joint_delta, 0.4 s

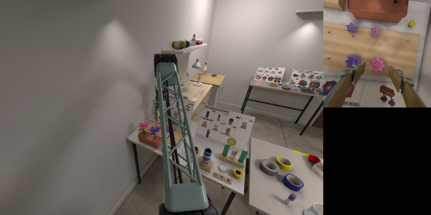R joints 55 63 70 0 47 36, 589 -795 91, 0 0 -100, 100 -2 0, 84. Torso joints 230. Base. Camera 26 132 884, 44 -74 -51, -86 -51 0

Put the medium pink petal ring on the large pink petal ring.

R500508500500492496500 B500500500
